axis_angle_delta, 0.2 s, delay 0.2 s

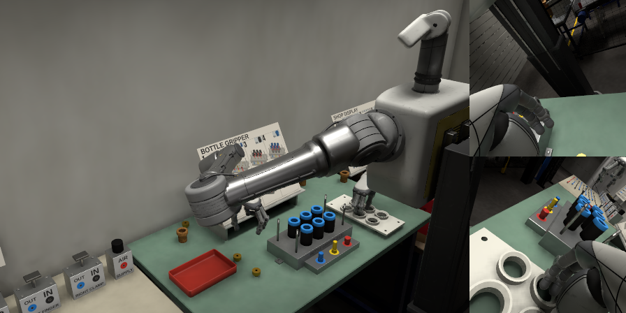R 365 -298 44, 0 1 -100, 1 100 1, 35, tips 14 25 134, 26 77 135, 6 77 135, -11 43 70. L 415 297 192, 0 0 -100, 77 63 0, 54, tips 13 -16 134, 26 -86 135, 6 -86 135, -11 -44 71. Base. Camera -484 1126 1016, 69 -59 -42, -66 -75 -1

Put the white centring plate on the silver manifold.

right position: -0.1 0.0 -1.1; rotation: -0.62 -0.77 -0.13 0.1; gripper: 3.6; thumb: 0.0 -0.1 0.1; index: 0.0 0.1 0.0; middle: 0.0 -0.1 0.0; ring: 0.0 0.0 0.1
left position: 0.0 0.0 0.0; gripper: 5.4; thumb: 0.0 0.0 0.0; middle: 0.0 0.0 0.0; ring: 0.0 0.0 0.0
base: 0.0 0.0 0.0
